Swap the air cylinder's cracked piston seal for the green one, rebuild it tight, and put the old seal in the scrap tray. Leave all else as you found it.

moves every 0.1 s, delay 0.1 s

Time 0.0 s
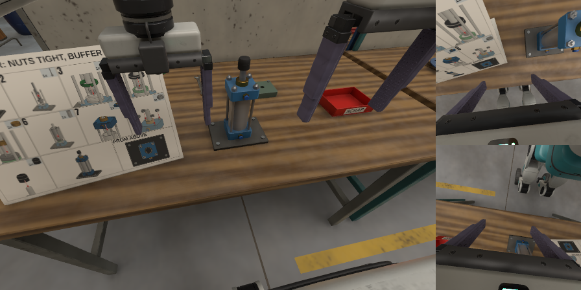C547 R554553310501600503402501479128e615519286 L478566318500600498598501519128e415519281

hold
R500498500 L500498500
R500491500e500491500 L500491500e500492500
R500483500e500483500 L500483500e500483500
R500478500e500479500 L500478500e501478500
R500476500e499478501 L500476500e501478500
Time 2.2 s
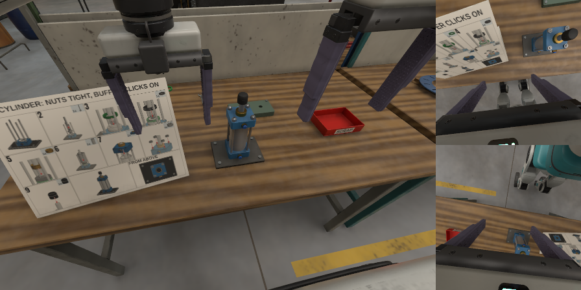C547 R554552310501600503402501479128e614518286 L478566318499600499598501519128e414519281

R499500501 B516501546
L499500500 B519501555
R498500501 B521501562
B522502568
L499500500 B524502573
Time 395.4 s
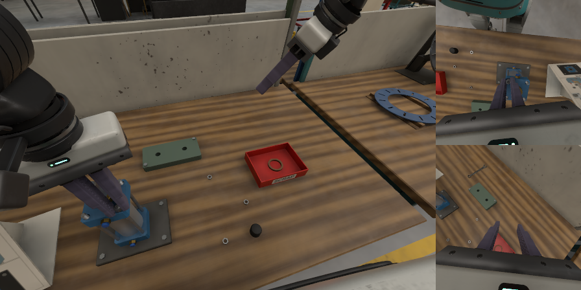C547 R528566354459588525554501584050e613517287 L455582280499600501413500451012e384521259

hold
hold
L500500500500497500500
L500498500500486500500
L500496500500473500500
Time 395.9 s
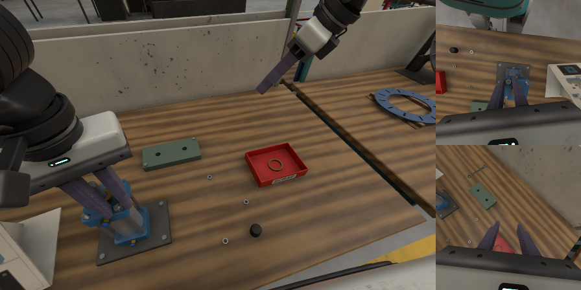C547 R528566354459588525554501584050e613517287 L455582280499600501415500447021e384521259

L500494500500460500500
L500492500500450500500e500487494
L500494500500447500500e500485493
L500497500500447500500e501488495
L500499499500447500500
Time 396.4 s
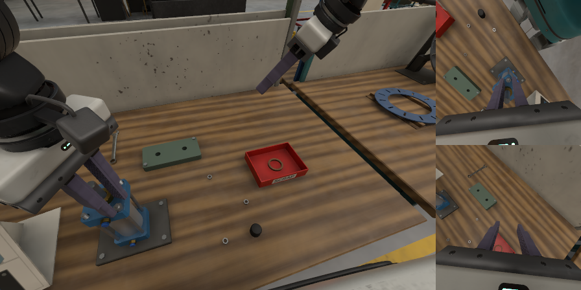C547 R528565354459588525554501584050e613517287 L455578280499600501484501401021e384515257

L500500500500446500500
L500500500500446500500e502488495
L500500500500447500500
L500500500500447500500
L500500500500447500500e503488494
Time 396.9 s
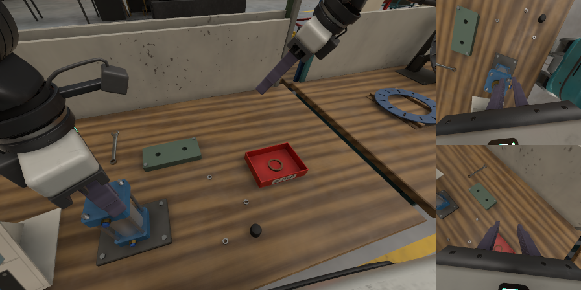C547 R528566354459588525554501584050e613517287 L456579280498600499576501435021e385509254

L500500500500447500500
L501499500500446500500e504487494
L500499500500446500500
L500500500500447500500e504487494
L500501500500447499500
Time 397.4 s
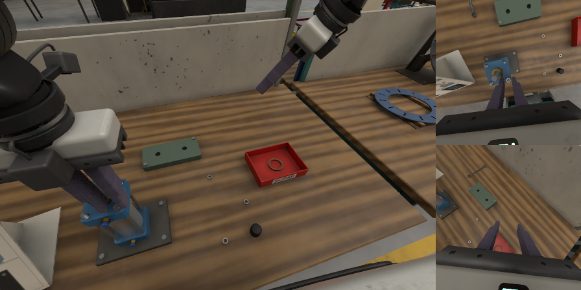C547 R528565354459588525554501584050e613516287 L456578281499600498595501532021e387502251

L500501500500447500500e505486493
L500504500500447500500
L501507500500448500500
L500507500500456500500e506490497
L500505500500466500479e505490496
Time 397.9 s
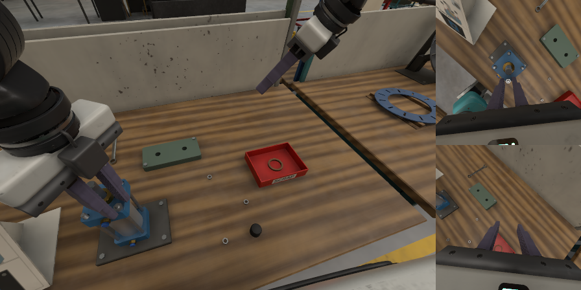C547 R528566354459588525554501584050e613516287 L455580282501600499525501597021e390496248

L500503500500481500500
hold
hold
L500500500501500500500
hold
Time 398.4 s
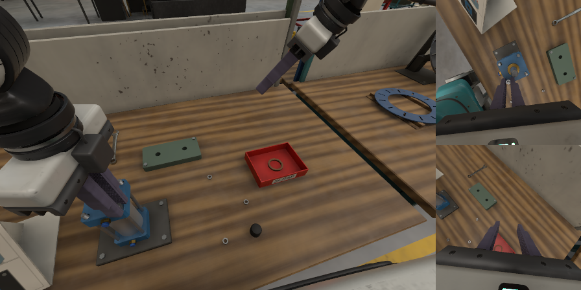C547 R528566354459588525554501584050e613516287 L455582282501600499501501600012e392493248

hold
hold
L500500500500514500500
L500500500500529500500
L500500500500541500500
L500500500500549500500e493513505
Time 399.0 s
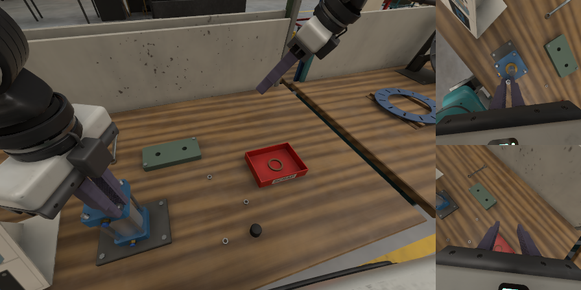C547 R528566354459588525554501584050e613516287 L455582282501600499522501597012e391495248

L500500500500552500500
L500500500500553500500e494513505
L500500501499554500500
L500500501499554500500e495512506
L500500501500553500500
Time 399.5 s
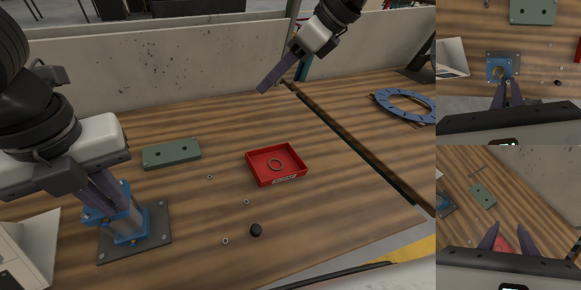C547 R528565354459588525554501584050e613516287 L456581281500600498594501535012e387503252

L500500501500553500500
L500500501500553500500e497510504
L500501501500553500500
L500501501500553500500
L500501501500554500500e497510504
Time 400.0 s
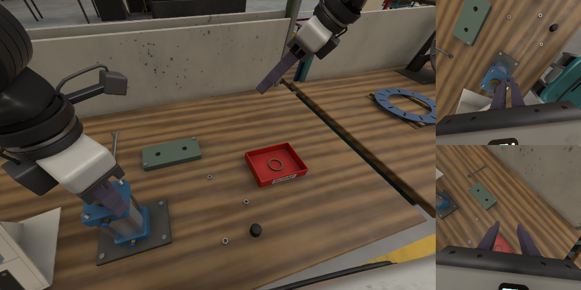C547 R528565354459588525554501584050e613516287 L456582280498600499578501438012e385509255

L500501501500554499500
L500501501500553499500
L500500501500553500500e498508503
L500500501501553500500
L500500501501553500500
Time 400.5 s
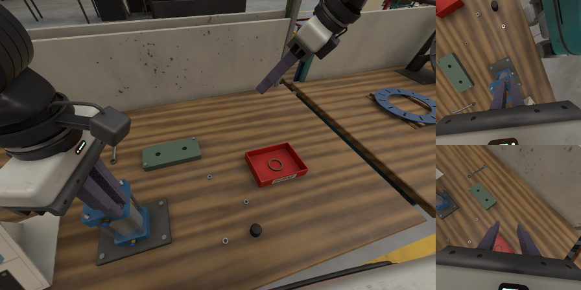C547 R528565354459588525554501584050e613516287 L456582280498600500487500401012e384515257

L500500500500552500500e499508503
L500500500500545500500
L500501500500534500514
L500501501500519500509
hold
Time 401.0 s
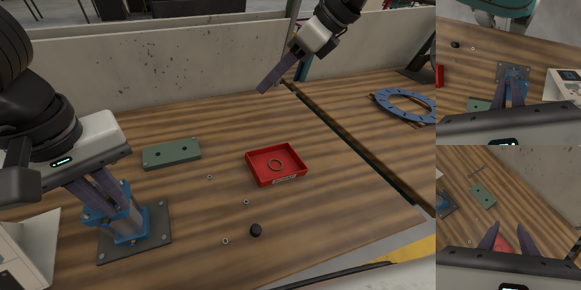C547 R528565354459588525554501584050e613516287 L455582280499600502416500446012e384520259

hold
L500500499500497500500
L500497499500486500500
L500495500500473500500e500490496
L500493500500460500500e501486495
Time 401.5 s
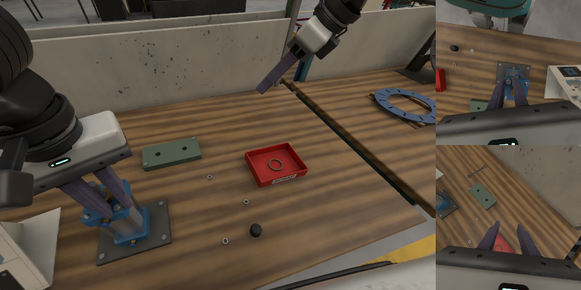C547 R528565354459588525554501584050e613516287 L455581280499600502418501443021e384520259

L500491500500451500500e501486495
L500494500500447500500e501488495
L500498500500446500500e501489495
L501500500500447500500
L500500500500447500500
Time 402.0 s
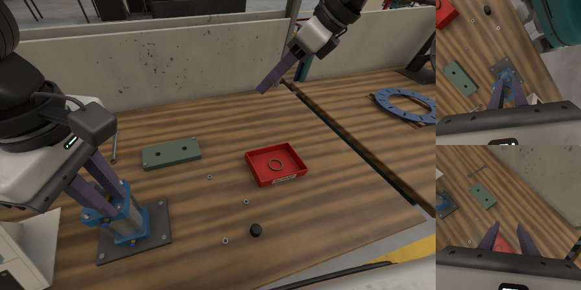C547 R528566354459588525554502584050e613516287 L456578280498600501494501400021e385513256

L500500500500446500500e502488495
L500500500500446500500
L500500500500447500500e502488494
L500500500500447500500
L500499500500447499500e503488493
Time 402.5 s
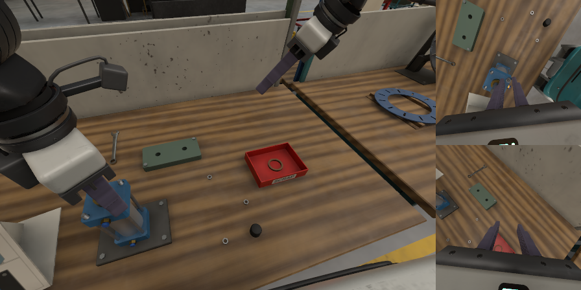C547 R528566354459588525554501584050e613517287 L456579281498600499582501443021e386507253

L500499500500447499500
L500500500500447500500
L500500500500447500500e506486494
L500500500500446500500
L501501500500446500500
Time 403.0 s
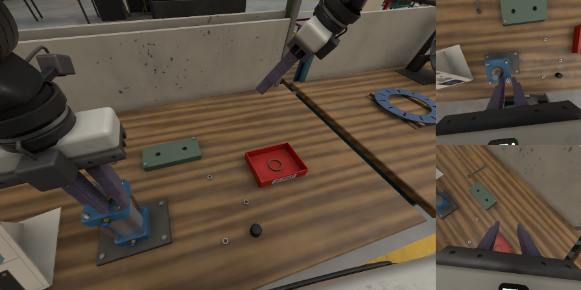C547 R528566354459588525554501584050e613516287 L456578282500600498591501541021e388500250

L500505500500447500500e507487495
L500508501500448500500e508486494
L500508500500456500500e507489496
L500505499500466500479e505492497
L500502500500481500500e502496498
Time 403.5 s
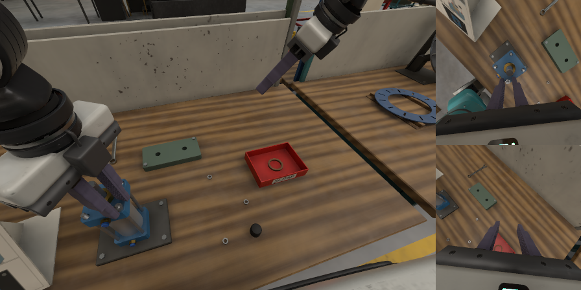C547 R528566354459588525554502584050e613517287 L455581282501600499518501598021e392493247

L500501500
hold
hold
hold
L500500501501502500500
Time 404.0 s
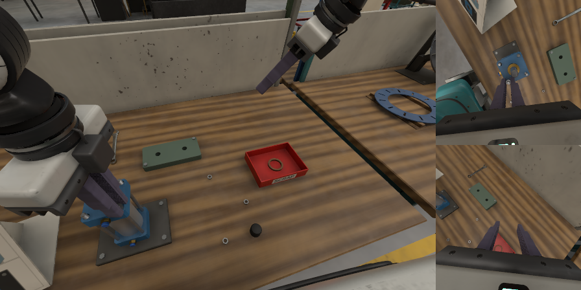C547 R528565354459588525554501584050e613516287 L455582282501600499501501600012e393492247

L500500501501514500500
L500500501500528500500
L500500501500540499500e493510504
L500500501500549499500
L500500501500553500500
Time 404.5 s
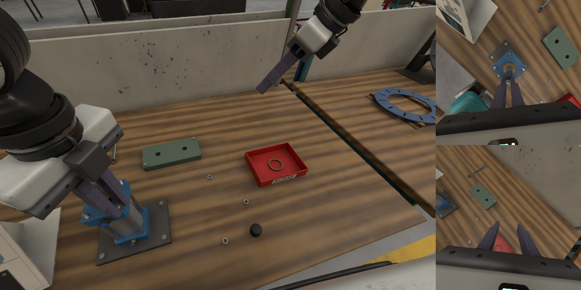C547 R528565354459588525554501584050e613516287 L456582282501600499539501592012e391495248

L500500501500554500500
L500500501500554500500e495512505
L500499501500554500500
L500499501500554500500
L500499501500554500500e496511505
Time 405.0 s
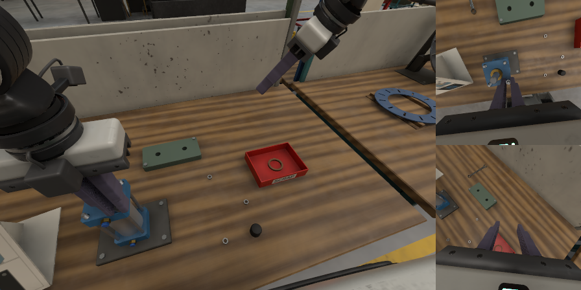C547 R528566354459588525554501584050e613517287 L456582281499600498599501515012e387503252

L500499501500554500500
L500499501501554500500
L500500501500554499500e496510503
L500500501500554499500
L500500501501553500500
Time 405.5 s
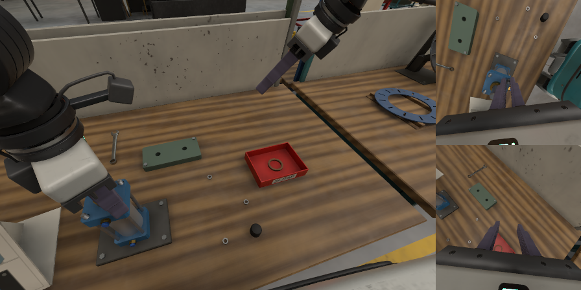C547 R528565354459588525554501584050e613516287 L456582280498600499563500422012e386509255

L500500501501552500500e498510503
L500500501501545500500
L500500501500535500500
L500500501500527500500
L500500501501521500500
